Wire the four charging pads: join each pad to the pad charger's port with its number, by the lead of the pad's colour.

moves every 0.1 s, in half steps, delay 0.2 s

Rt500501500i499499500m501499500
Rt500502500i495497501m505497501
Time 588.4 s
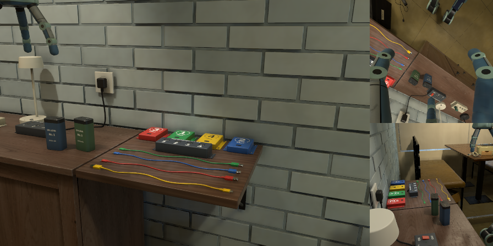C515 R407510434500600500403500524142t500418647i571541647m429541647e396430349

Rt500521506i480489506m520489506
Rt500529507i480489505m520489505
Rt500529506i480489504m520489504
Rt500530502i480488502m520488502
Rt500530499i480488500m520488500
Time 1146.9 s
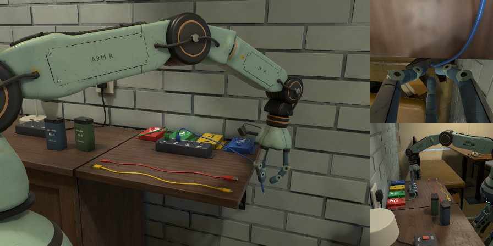C515 R558596455487599492578515561019t500482647i515508646m485509646e496504418

R506490502506466505500
R507494500506464505500
R507492500508464503500
R507492500508464503500
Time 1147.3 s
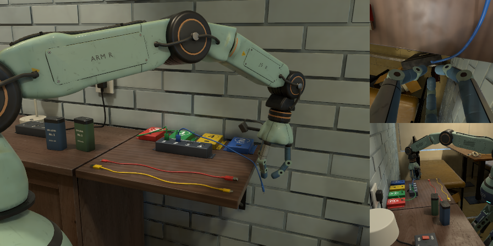C515 R559593456486599494563514576019t500482647i515508646m485509646e497504418

R507494500506462505500
R507496500506462505500
R506496502508464503500
R504496501508464503500
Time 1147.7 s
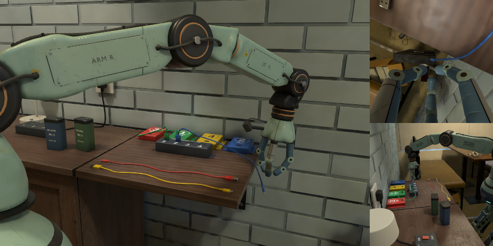C515 R561592456485599495539510592019t500482647i515508646m485509646e498507417

R503498500508464503500
R503500500506464505500
R501500498506464505500
R500500500508464503500
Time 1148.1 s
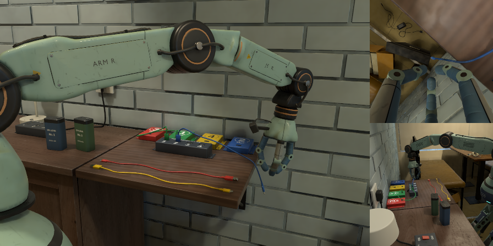C515 R562591456484599497511505599019t500482647i515508646m485509646e499509416

R499500502508464503500
R499502502508464503500
R499502502506464505500
R497502500506462505500
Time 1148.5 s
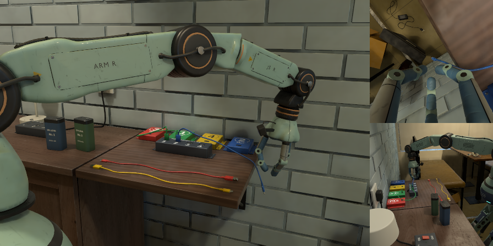C515 R562591456482598497483500599019t500482647i515508646m485509646e499511416

R497504500508462503500
R500502500508464503500
R500502500506464505500
R497504500506464505500
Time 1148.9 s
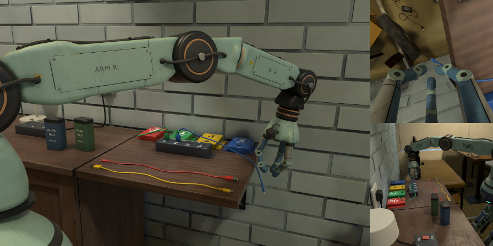C515 R561592456480598497456494590019t500482647i515508646m485509646e500514416

R497504500508464503500
R497504500508464503500
R497506500508466503500
R497510500505474504500
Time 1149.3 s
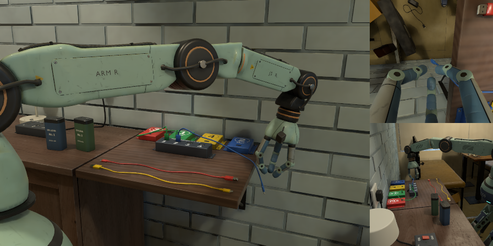C515 R561592456478597497433487573019t500482647i515508646m485509646e500517415

R497512500503482502500
R496518499502490501500
R495522496
R495520496
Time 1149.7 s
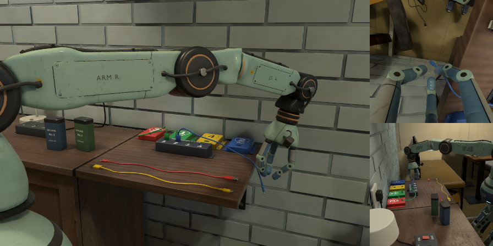C515 R560595456477597496421484560019t500482646i515508646m485509646e500520416

R496514499
hold
R500502500
hold
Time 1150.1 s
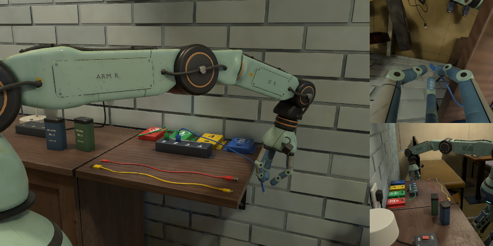C515 R559598456476597496421483559019t500482646i515508646m485509646e500519416

hold
R499504502
R498510503501500498500
R496514505
R496518505500502497500
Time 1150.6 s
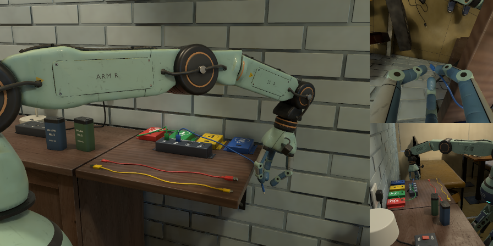C515 R559599456477597496421484559019t500482646i515508646m485509646e500519416

R498520503
R498516503501502498500
R496514502
R497510500
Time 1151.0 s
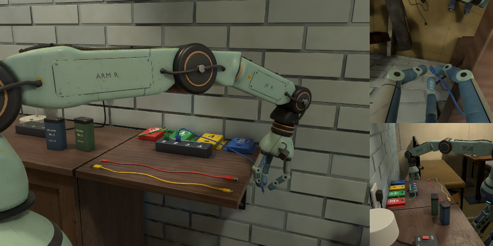C515 R558603457478597496421485560019t500482646i515508646m485509646e499519417

R499506502501500498500
hold
hold
hold
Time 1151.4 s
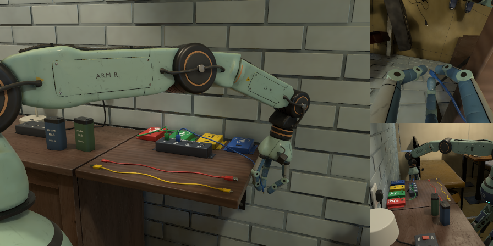C515 R558605457479598497422485560019t500482646i515508646m485509646e499518417

hold
hold
hold
hold
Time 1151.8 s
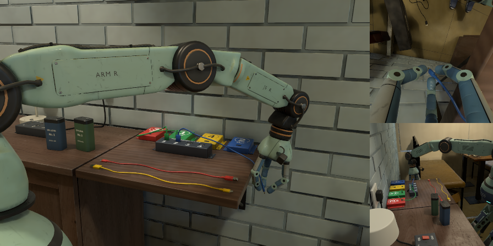C515 R558605457479598497422485560019t500482647i515508646m485509646e499518417

R502500501
hold
R502500501
R502500501
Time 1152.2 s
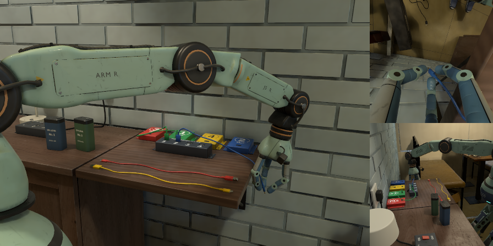C515 R558605457479598497422485560019t500482647i515508646m485509646e499518417

R502500501
hold
hold
hold
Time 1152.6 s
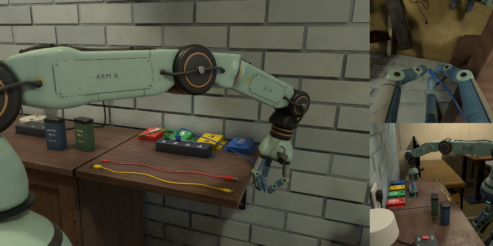C515 R558605458479598497422485560019t500482647i515508646m485509646e499519417

Rt500505500i496498500m504498500
hold
Rt500505500i496498500m504498500
Rt500505500i496498500m504497500
Rt500505500i496497500m504497500
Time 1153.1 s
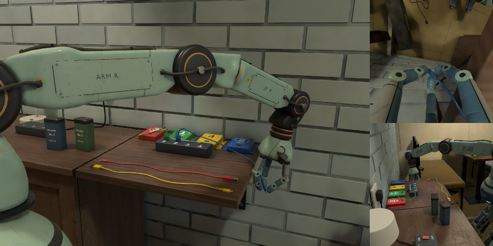C515 R558605458479598497422485560012t500486647i512507647m488507646e499519417

Rt500500499i500499500m504497500
Rt500502498i496497497m503498498
Rt500505497i492495495m506497496
Rm505497496
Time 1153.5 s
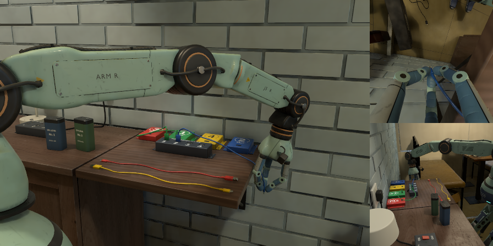C515 R558605458479598497422485560006t500489646i511506647m491505647e499519417

Rt500505498m505497497
Rt500505498
hold
hold
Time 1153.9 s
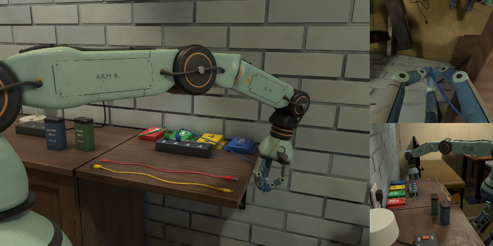C515 R558605458479598497422485560003t500490646i509505646m493504645e499519417

hold
hold
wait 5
R502494501
R504486501
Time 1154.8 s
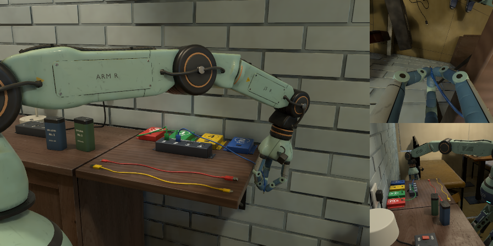C515 R558605458479598497422485560003t500491646i509505646m493504645e499519417

R507478500
R508472499
R508468499
R507468500
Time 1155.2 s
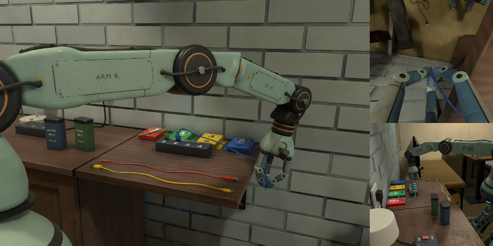C515 R559600458479598497422485560003t500491646i509505646m493504645e500519417

R503468502
R503468502500502500500
R502464504500508500500
R501464506500516500500
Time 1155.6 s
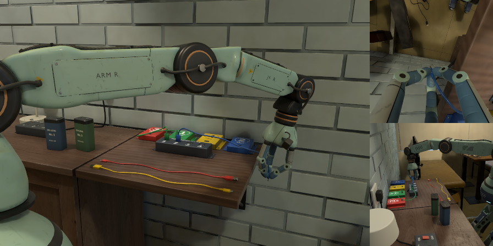C515 R561593458479598497422485561003t500491646i508505646m493504645e500518416

R498464506500520500500
R498464506500520500500
R498468506498518499500
R499470509500520497500
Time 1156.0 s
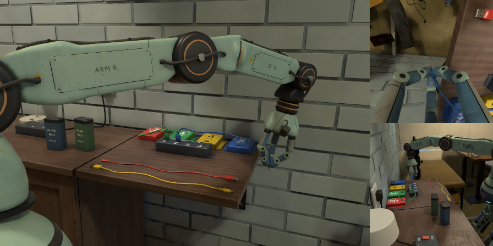C515 R561585459479598500431485571003t500491646i508505646m493504645e499512416

R497476510501520498500
R496480512501522498500
R495486514501524498500
R494486515501526498500
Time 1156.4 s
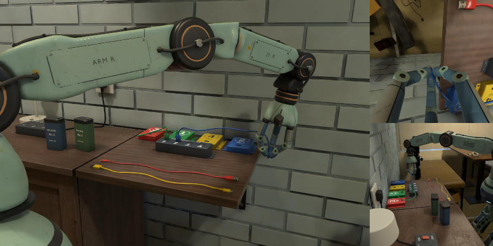C515 R560580462481598503443486581003t500491646i508505646m493504645e498505416

R494486515501528498500
R494490515500528497500
R494490515500528497500
R493490517501528498500
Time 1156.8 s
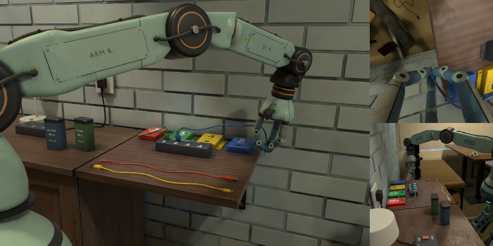C515 R559577465484598507460487591003t500491646i508505646m493504645e496499417

R492490519501528498500
R489492519501528498500
R490492520501526498500
R490494520501526498500
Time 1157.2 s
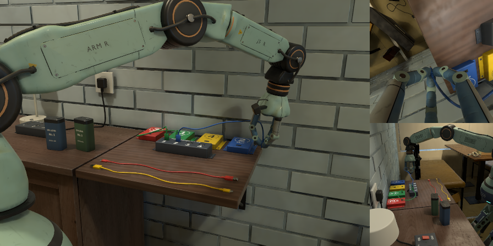C515 R557575469487599511481486597003t500491646i508505646m493504645e493494418

R490496520500528497500
R488496521500528497500
R488498521501528498500
R489498522501528498500
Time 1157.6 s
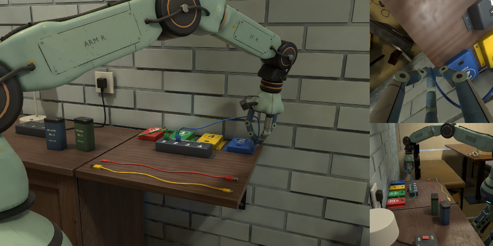C515 R555574474492599513501487599003t500491646i508505646m493504645e490490419

R489498522500528500500
R489498522501528498500
R486500522500528497500
R486500522500528497500
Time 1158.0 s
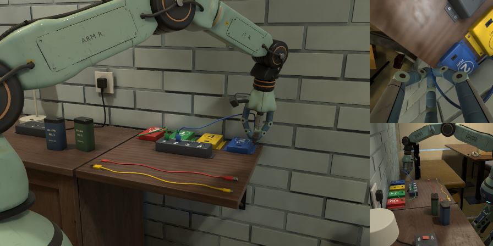C515 R553574479496599515522486596003t500491646i508505646m493504645e487487421

R486502522501528498500
R484500523501526498500
R481500523500526497500
R481500523500528497500
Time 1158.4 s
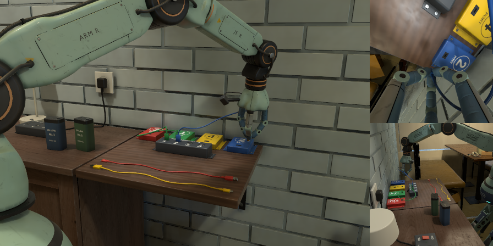C515 R549574484500599516542485590003t500491646i508505646m493504645e484485424

R481504523501528498500
R484504523501528498500
R486504519501528498500
R488504516500528497500
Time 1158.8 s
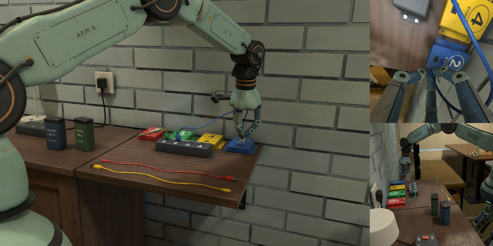C515 R545574489505599515560484578003t500491646i508505646m493504645e480483426

R491504513500528497500
R492506511501526498500
R495510504501520498500
R500512500500512500500
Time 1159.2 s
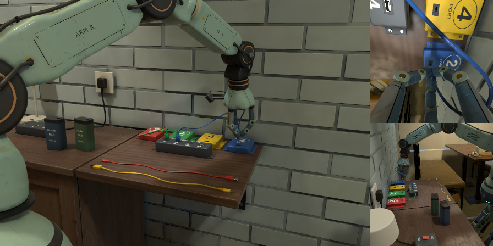C515 R543575492510598514575483564003t500491646i508505646m493504645e477482428

R500514500
R499516502
hold
hold
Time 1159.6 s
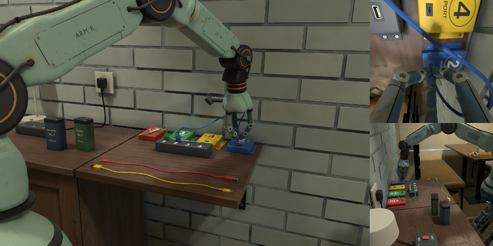C515 R543579492511599513578483560003t500491646i508505646m493504645e478484429

hold
hold
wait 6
R503504500497500500500
R506506499495500504500
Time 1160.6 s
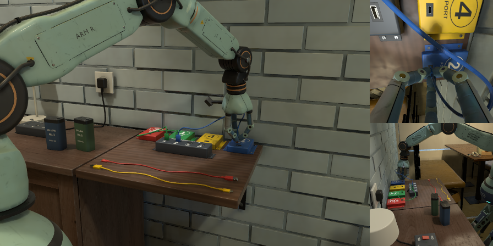C515 R543579492511598513578483560003t500491646i508505646m493504645e478484429

R507508500495500506500
R506506502496498505500
R504504501
hold
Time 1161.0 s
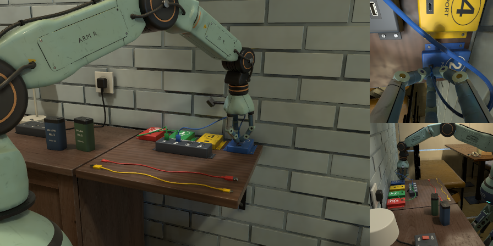C515 R544580492508599510578488561003t500491646i508505646m493504645e480489430

hold
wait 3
R503498500
hold
hold
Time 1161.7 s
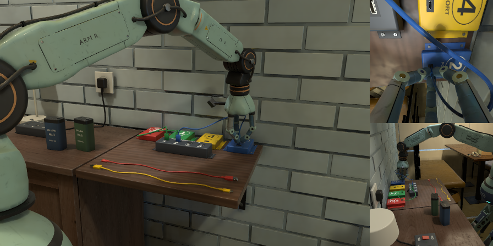C515 R545580492508599510578488561002t500491646i508505646m493504645e480489430

hold
hold
R498502499
hold
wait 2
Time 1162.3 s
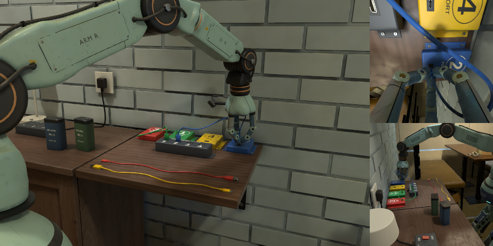C515 R545580492508599510578488561002t500491646i508505646m493504645e480489430

R500502500
hold
hold
hold
R500502500
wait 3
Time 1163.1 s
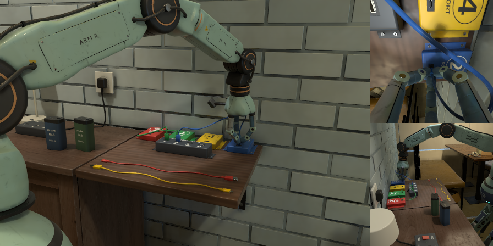C515 R545581492508599510578488561002t500491646i508505646m493504645e480489430

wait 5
R500502503
R502504501
hold
R500504500t500505498i493495496m505497497
hold
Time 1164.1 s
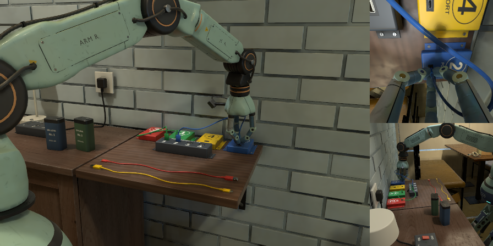C515 R545581492508599510578488561002t500491646i508505646m493504645e480490430

hold
hold
hold
hold
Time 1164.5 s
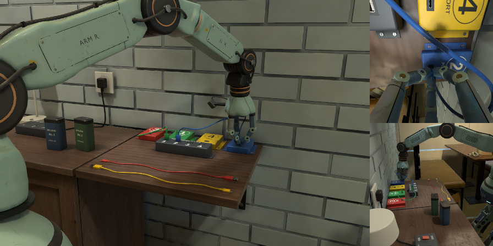C515 R545581492508599510578488561002t500491646i508505646m493504645e480490430

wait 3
R500504503
R502506501
hold
hold
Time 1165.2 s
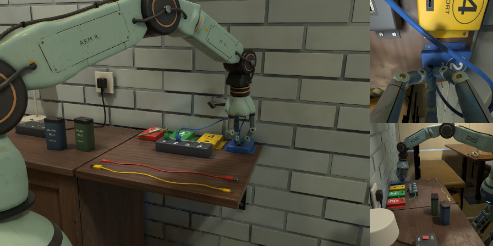C515 R545581492508599510578488561002t500491646i508505646m493504645e480490430

hold
hold
R500502500
R499500502
hold
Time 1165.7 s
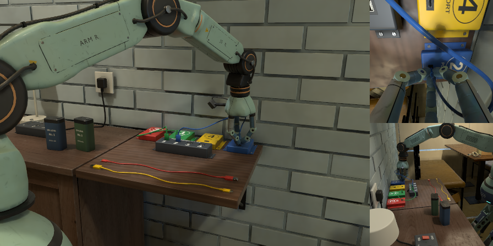C515 R545581492508599510578488561002t500491646i508505646m493504645e480490430

R500500500
hold
Ri494496497m504498498
hold
